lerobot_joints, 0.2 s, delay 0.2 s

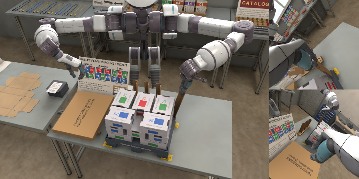R joints 150 95 -111 119 124 -80 -57, 475 -421 1086, 0 0 -100, 12 99 0, 20, tips 22 38 153, 30 78 155, 6 78 154. L joints 131 58 -107 116 121 -96 -144, 537 250 999, 9 -26 -96, 95 -26 16, 0, tips 23 -49 153, 32 -66 154, 6 -66 154. Torso joints 437. Base. Camera 1657 38 2035, -74 -6 -67, -4 100 -5
{"right_j1.pos": 149.5, "right_j2.pos": 94.7, "right_j3.pos": -111.1, "right_j4.pos": 119.4, "right_j5.pos": 123.8, "right_j6.pos": -80.2, "right_j7.pos": -57.2, "right_grip.pos": 17, "right_thumb_x.pos": 21.6, "right_thumb_y.pos": 37.8, "right_thumb_z.pos": 153.4, "right_index_x.pos": 29.9, "right_index_y.pos": 78.1, "right_index_z.pos": 154.8, "right_middle_x.pos": 5.6, "right_middle_y.pos": 78.0, "right_middle_z.pos": 154.4, "left_j1.pos": 131.2, "left_j2.pos": 58.3, "left_j3.pos": -107.3, "left_j4.pos": 115.9, "left_j5.pos": 120.6, "left_j6.pos": -96.5, "left_j7.pos": -144.5, "left_grip.pos": 0, "left_thumb_x.pos": 22.7, "left_thumb_y.pos": -49.1, "left_thumb_z.pos": 152.9, "left_index_x.pos": 31.6, "left_index_y.pos": -66.3, "left_index_z.pos": 153.8, "left_middle_x.pos": 6.4, "left_middle_y.pos": -65.5, "left_middle_z.pos": 154.2, "t1.pos": 436.7, "forward.pos": 0.0, "left.pos": 0.0, "turn_left.pos": 0.0}

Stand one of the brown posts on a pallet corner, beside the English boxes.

{"right_j1.pos": 149.5, "right_j2.pos": 94.6, "right_j3.pos": -111.2, "right_j4.pos": 119.2, "right_j5.pos": 123.9, "right_j6.pos": -80.2, "right_j7.pos": -57.4, "right_grip.pos": 17, "right_thumb_x.pos": 21.7, "right_thumb_y.pos": 38.1, "right_thumb_z.pos": 152.7, "right_index_x.pos": 29.9, "right_index_y.pos": 78.3, "right_index_z.pos": 154.9, "right_middle_x.pos": 5.7, "right_middle_y.pos": 78.6, "right_middle_z.pos": 154.7, "left_j1.pos": 130.9, "left_j2.pos": 54.1, "left_j3.pos": -107.8, "left_j4.pos": 113.4, "left_j5.pos": 121.7, "left_j6.pos": -98.9, "left_j7.pos": -141.6, "left_grip.pos": 0, "left_thumb_x.pos": 26.7, "left_thumb_y.pos": -80.7, "left_thumb_z.pos": 138.8, "left_index_x.pos": 28.8, "left_index_y.pos": -47.9, "left_index_z.pos": 145.0, "left_middle_x.pos": 6.9, "left_middle_y.pos": -52.4, "left_middle_z.pos": 147.1, "t1.pos": 436.8, "forward.pos": 0.0, "left.pos": 0.0, "turn_left.pos": 0.0}
